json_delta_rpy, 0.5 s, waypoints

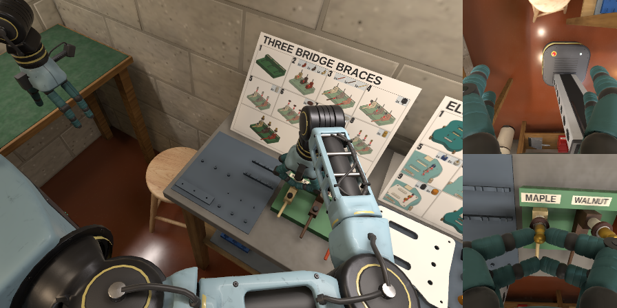R 498 -307 934, 0 0 -100, 5 -100 0, 6, tips 19 -11 108, 19 11 109, -19 6 108, -19 -6 107. L 318 250 1047, 0 0 -100, 0 -100 0, 112, tips 19 66 131, 19 -66 131, -19 -66 131, -19 66 131. Base. Camera 93 -344 1553, 51 29 -81, 52 -86 2

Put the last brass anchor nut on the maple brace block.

{"right": {"position": {"x": 2.8, "y": 12.4, "z": -0.8}, "rotation": {"roll": 0.2, "pitch": 0.5, "yaw": -38.5}, "grip": 0.00, "thumb": {"thumb_x": 0.0, "thumb_y": 2.8, "thumb_z": -1.4}, "index": {"index_x": 0.0, "index_y": -3.9, "index_z": -2.3}, "middle": {"middle_x": 0.0, "middle_y": -2.0, "middle_z": -1.7}, "ring": {"ring_x": 0.0, "ring_y": 1.9, "ring_z": -1.7}}, "left": {"position": {"x": 0.6, "y": -0.2, "z": -0.1}}, "base": {"forward": 0.0, "left": -0.1, "turn_left": 0.0}}
